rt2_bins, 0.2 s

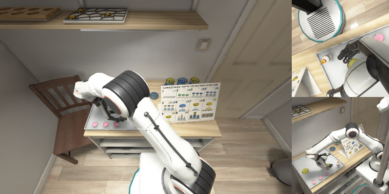R 451 296 154, 33 -85 -42, -41 28 -87, 98, tips 21 7 177, 34 126 178, 9 126 178, -14 57 94, -30 55 84. Base. Head 0 50. Camera 18 159 828, 64 0 -77, 0 -100 0

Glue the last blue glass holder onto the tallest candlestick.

0 148 123 129 141 108 115 72 128 128 128 128 128 128 128 128 128 128 128 128 128 128 128 128 128 128 128 128
